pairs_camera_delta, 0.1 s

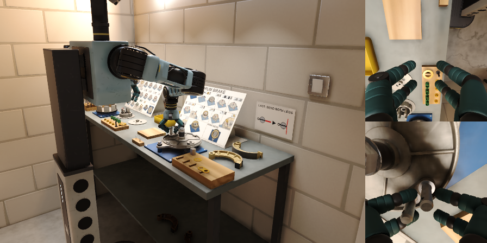R -58 62 1436, 0 96 29, -100 0 1, 22, tips 19 -19 109, 19 19 109, -19 19 109, -19 -19 109. L -301 -126 1555, -1 96 29, -81 16 -57, 32, tips 19 24 131, 19 -24 131, -19 -24 131, -19 23 131. Base. Camera 527, 0 -96 -29

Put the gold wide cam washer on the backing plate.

R: position x=+0 y=-40 z=-18 rotation rx=-0.1 ry=+1.9 rz=+0.6 grip=+1 thumb thumb_x=+0 thumb_y=+0 thumb_z=+0 index index_x=+0 index_y=+0 index_z=+0 middle middle_x=+0 middle_y=+0 middle_z=+0 ring ring_x=+0 ring_y=+0 ring_z=+0 | L: position x=+0 y=+0 z=+0 rotation rx=+0.1 ry=+0.0 rz=+0.0 thumb thumb_x=+0 thumb_y=+1 thumb_z=+0 index index_x=+0 index_y=+0 index_z=+0 middle middle_x=+0 middle_y=-1 middle_z=+0 ring ring_x=+0 ring_y=+1 ring_z=+0 | base forward=+0 left=+0 turn_left=+0.0
